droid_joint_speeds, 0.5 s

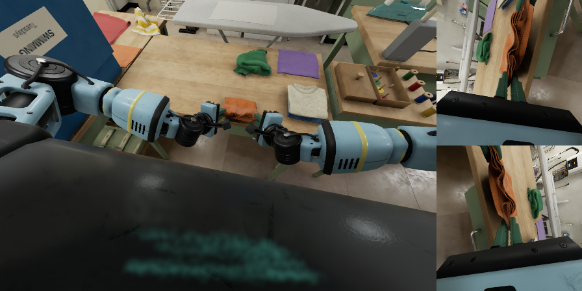R joints 104 33 -117 116 -3 -59 24, 537 -65 871, 81 35 -48, 51 0 86, 6. L joints 103 35 -116 117 -4 -59 24, 536 72 870, 81 -34 -48, -51 0 -86, 8. Torso joints 434. Base. Head 11 63. Camera 161 13 1324, 45 9 -89, 20 -98 0

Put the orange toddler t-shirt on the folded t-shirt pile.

[0.54, 0.00, 0.00, -0.05, 1.30, 0.39, -0.41, 0.95, 0.54, -0.01, 0.01, -0.06, 1.30, 0.37, -0.41, 0.94, 0.002, 0.000, 0.000, 0.000, 0.00, 0.00]
